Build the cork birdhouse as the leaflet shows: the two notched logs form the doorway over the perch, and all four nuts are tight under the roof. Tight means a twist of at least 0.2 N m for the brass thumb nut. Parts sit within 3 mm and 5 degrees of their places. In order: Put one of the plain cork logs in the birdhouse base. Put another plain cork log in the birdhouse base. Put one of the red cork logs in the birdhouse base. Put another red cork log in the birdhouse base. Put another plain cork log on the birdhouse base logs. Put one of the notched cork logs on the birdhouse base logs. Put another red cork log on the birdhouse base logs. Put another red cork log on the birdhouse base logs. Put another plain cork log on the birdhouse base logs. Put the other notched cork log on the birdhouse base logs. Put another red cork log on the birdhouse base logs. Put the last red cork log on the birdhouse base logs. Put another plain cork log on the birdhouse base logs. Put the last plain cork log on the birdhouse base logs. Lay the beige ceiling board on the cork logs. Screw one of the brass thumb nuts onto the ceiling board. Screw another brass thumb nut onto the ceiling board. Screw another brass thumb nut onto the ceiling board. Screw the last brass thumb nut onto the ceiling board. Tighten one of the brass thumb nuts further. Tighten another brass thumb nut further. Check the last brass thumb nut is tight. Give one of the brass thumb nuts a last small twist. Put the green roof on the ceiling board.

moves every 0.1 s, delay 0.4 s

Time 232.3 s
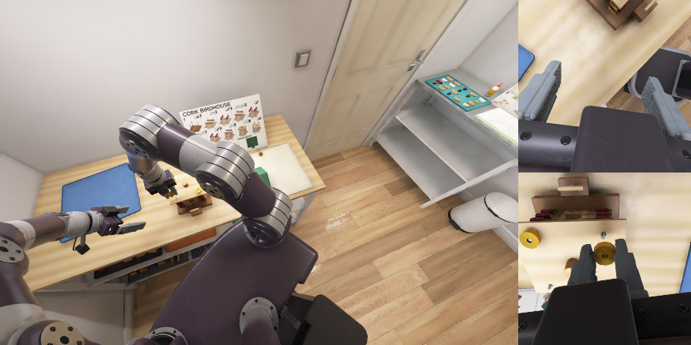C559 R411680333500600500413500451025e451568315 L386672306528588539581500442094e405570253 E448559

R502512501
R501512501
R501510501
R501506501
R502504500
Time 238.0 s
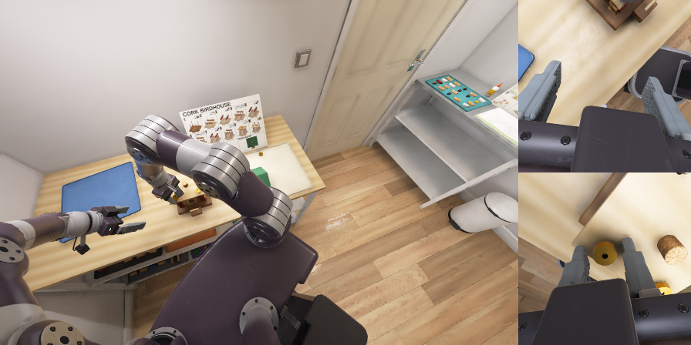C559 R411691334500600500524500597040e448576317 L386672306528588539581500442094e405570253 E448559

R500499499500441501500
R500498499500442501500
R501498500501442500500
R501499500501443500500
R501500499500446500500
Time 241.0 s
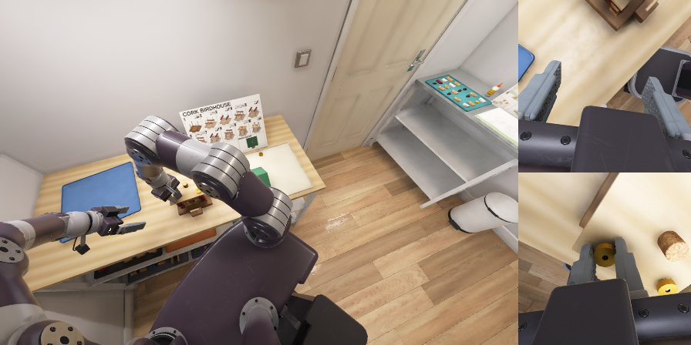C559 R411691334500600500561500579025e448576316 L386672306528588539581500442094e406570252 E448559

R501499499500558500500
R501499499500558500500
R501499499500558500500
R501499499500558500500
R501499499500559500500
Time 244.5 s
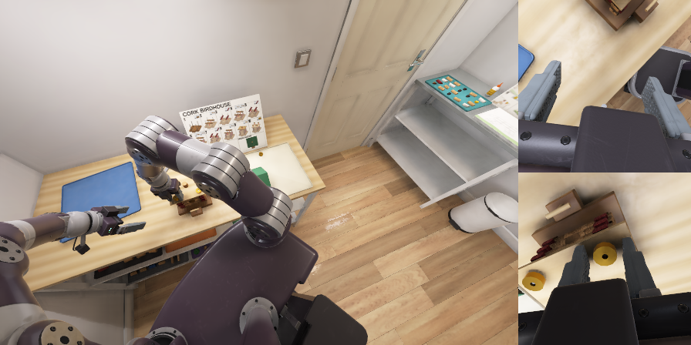C559 R411691334500600500402500478040e448576317 L386672306528588539581500442094e405570253 E448559

hold
R500499499500501500481
R500499499500505500500
R501500499501525500500
R501500499501547500493
R502500499500556500500
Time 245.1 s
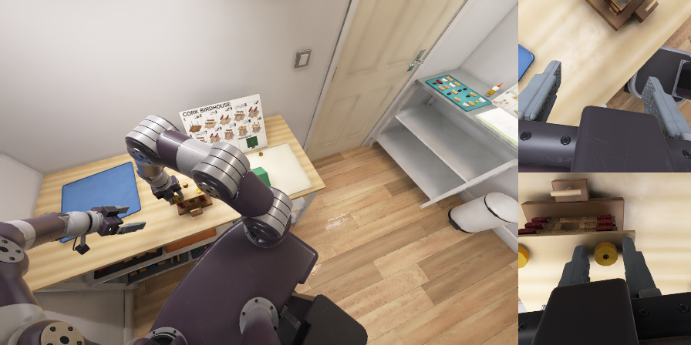C559 R411691334500600499413500451028e448576317 L386672306528588539581500442094e405570253 E448559

R502500499500558500500
R501500499500559500504
R501500499500558500500
R502500499500557500500
R502500498499558500500
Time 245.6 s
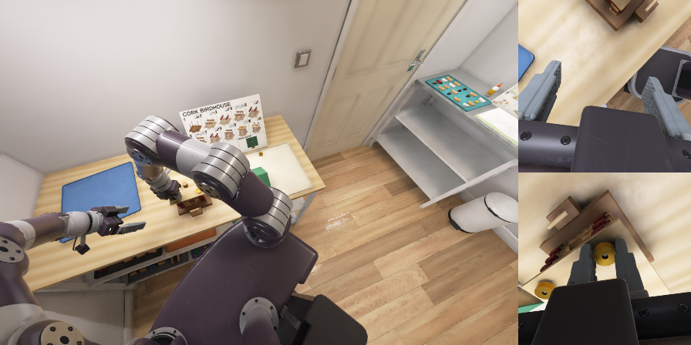C559 R411691334500600500405500531025e448576317 L386672306528588539581500442094e406570253 E448559

R502500498499559500500
R502499498500558500500
R502499498500558500500
R502500499500558500500
R501500499499558500500
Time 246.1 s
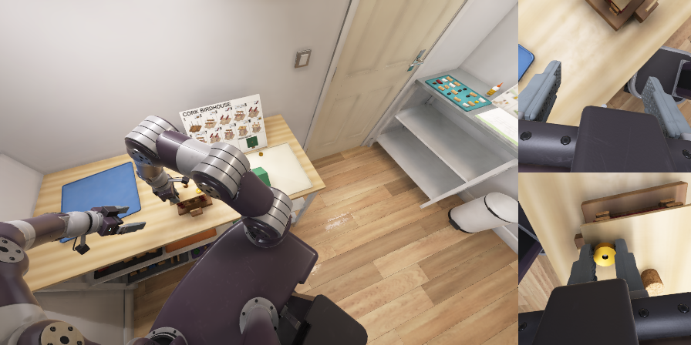C559 R411691334500600500487500599025e448576316 L386672306528588539581500442094e406570252 E448559

R501500499500558500500
R501499500500558500500
R501499500500557501500
R502500499500557501500
R502500499500558500500
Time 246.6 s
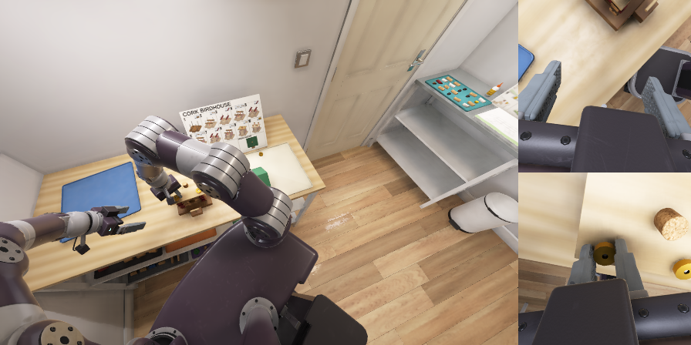C558 R411691334500600500577499563025e448576317 L386672306528588539581500442094e406570253 E448559

R502500499500558500500
R502500499500557500500
R501500499500557500500
R501500499500555500515
R501500499500534500500
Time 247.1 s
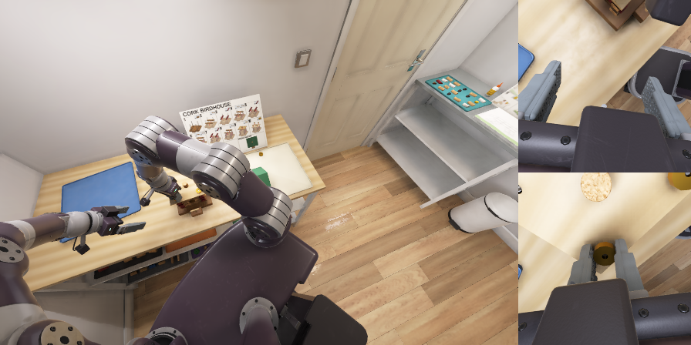C559 R411691334500600500585500448025e448576317 L386672306528588539581500442094e406570253 E448559

hold
hold
R501499500500496500500
R501499500500475500500
R501499499500453501500
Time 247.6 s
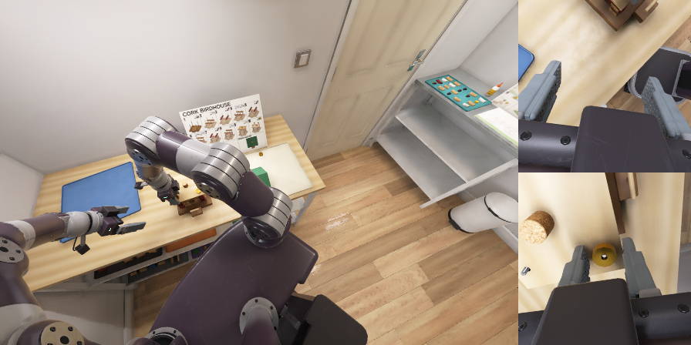C559 R411691334500600500527500404040e448577317 L386671306528588539581500442094e405570253 E448559

R501499499500443501500
R501499500500442500500
R501499499500442500500
R501500499500442500500
R501500499500442500500
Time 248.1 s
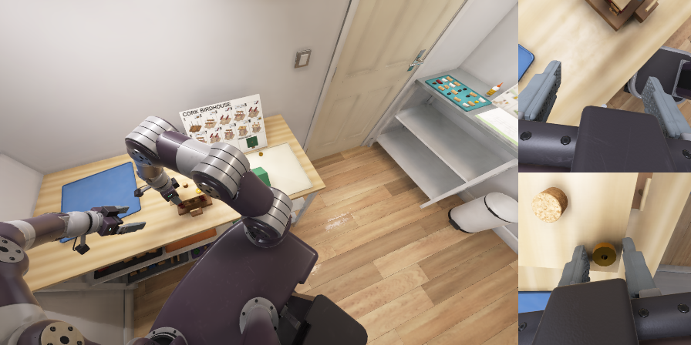C559 R411691333500600500569500428040e448577317 L386672306528588539581500442094e405570253 E448559

R501499499500442500500
R501499500500442500500
R501499500500443500500
R501499500500443500500
R501499500500442500500
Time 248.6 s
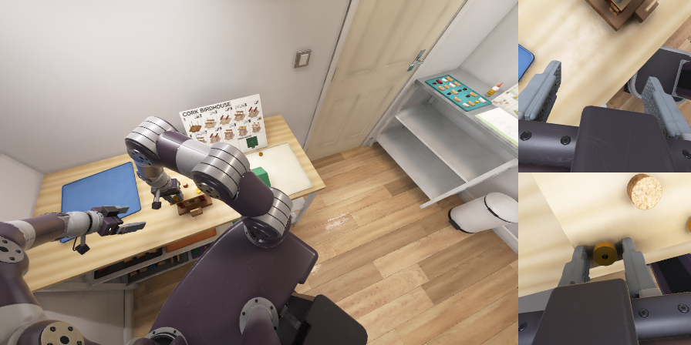C559 R411691333500600500595500532040e448577317 L386672306528588539581500442094e405570253 E448559

R501499500500442500500
R501499500500443500500
R501499500501442500500
R501499499501442500500
R501499499500442500500
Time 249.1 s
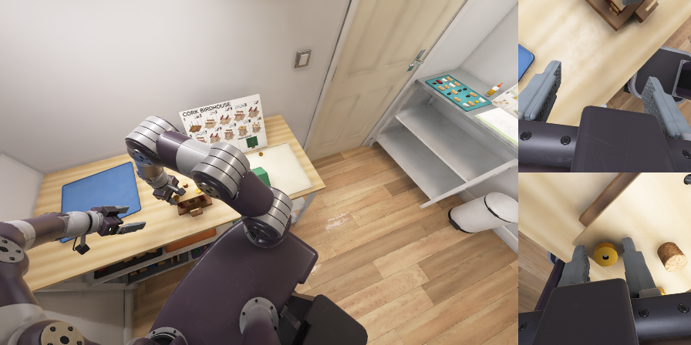C559 R411691334500600500513500599040e448577317 L386672306528588539581500442094e405570253 E448559

R501499499500442500500
R501499500500443500500
R501499500500442500500
R500499500500442500500
R500499499500446500500
